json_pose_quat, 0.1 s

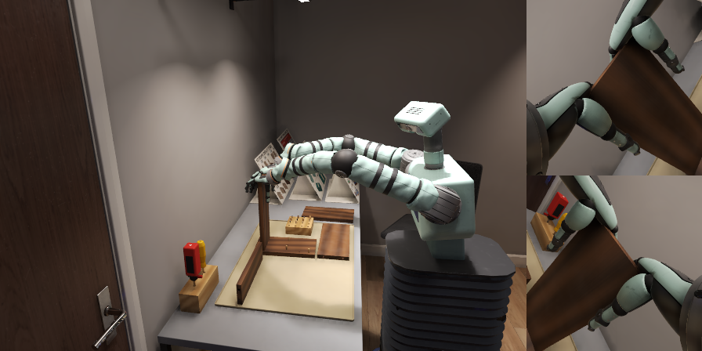R 702 -117 272, 28 13 -95, 85 42 31, 81, tips 13 -11 103, 17 78 106, 3 89 105. L 702 -30 268, 30 -12 -95, -88 35 -32, 81, tips 12 10 103, 17 -78 106, 4 -90 105. Base. Camera 349 1390 821, 21 -93 -31, -98 -21 -4
{"right": {"position": [0.702, -0.117, 0.272], "rotation": [0.084, 0.521, 0.839, 0.133], "gripper": 0.081, "thumb": [0.013, -0.011, 0.103], "index": [0.017, 0.078, 0.106], "middle": [0.003, 0.089, 0.105]}, "left": {"position": [0.702, -0.030, 0.268], "rotation": [0.091, -0.553, 0.817, -0.133], "gripper": 0.081, "thumb": [0.012, 0.010, 0.103], "index": [0.017, -0.078, 0.106], "middle": [0.004, -0.090, 0.105]}, "base": [0.000, 0.000, 0.000]}

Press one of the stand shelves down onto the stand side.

{"right": {"position": [0.705, -0.117, 0.269], "rotation": [0.083, 0.521, 0.839, 0.132], "index": [0.017, 0.077, 0.107], "middle": [0.004, 0.090, 0.105]}, "left": {"position": [0.705, -0.030, 0.252], "rotation": [0.090, -0.553, 0.818, -0.130], "middle": [0.004, -0.089, 0.106]}}
